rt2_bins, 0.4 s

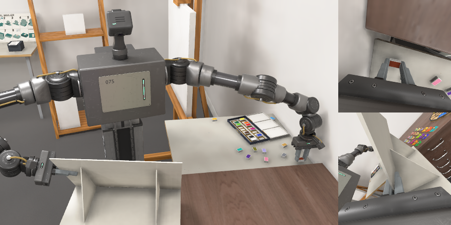R 418 -246 1065, 18 95 -27, 81 -30 -50, 3. L 369 793 832, 0 0 -100, -14 -99 0, 29. Base. Camera 1306 -180 1798, -82 26 -51, 30 95 0

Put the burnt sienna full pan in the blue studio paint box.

0 128 128 128 128 128 128 255 74 92 142 134 134 138 199 128 128 128
